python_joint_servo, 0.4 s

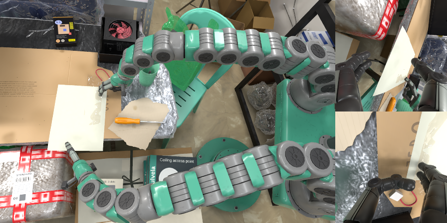R joints -8 29 -2 5 4 20 -15, 879 -22 1, 23 11 -97, 87 42 25, 22, tips 0 27 103, 12 66 146, -12 67 147. L joints -6 30 18 7 61 20 77, 926 305 24, 62 -51 -60, 47 -38 80, 90, tips 0 54 146, 12 -53 147, -12 -53 147. Camera 703 453 948, -8 -44 -90, -95 -24 20
right.servo_j([-0.146, 0.499, -0.040, 0.086, 0.072, 0.351, -0.255])
right.gripper.move(0.022)
right.move_thumb(0.000, 0.027, 0.103)
right.move_index(0.012, 0.066, 0.146)
right.move_middle(-0.012, 0.067, 0.147)
left.servo_j([-0.097, 0.520, 0.321, 0.125, 1.070, 0.341, 1.337])
left.gripper.move(0.090)
left.move_thumb(0.000, 0.054, 0.146)
left.move_index(0.012, -0.053, 0.147)
left.move_middle(-0.012, -0.053, 0.147)

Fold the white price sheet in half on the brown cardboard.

right.servo_j([-0.122, 0.513, -0.054, 0.062, 0.085, 0.375, -0.335])
right.gripper.move(0.020)
right.move_thumb(0.000, 0.026, 0.101)
right.move_index(0.012, 0.065, 0.146)
right.move_middle(-0.012, 0.060, 0.147)
